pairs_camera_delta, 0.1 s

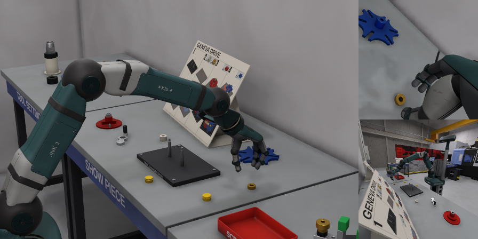R 189 127 1657, 1 94 34, 89 -16 42, 40, tips 15 19 124, 24 74 125, 6 75 125. Base. Camera 762, -1 -94 -34

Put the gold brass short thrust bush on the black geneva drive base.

position x=+2 y=+6 z=+2 grip=+1 thumb thumb_x=+0 thumb_y=-1 thumb_z=+0 index index_x=+0 index_y=+0 index_z=+0 middle middle_x=+0 middle_y=+0 middle_z=+0
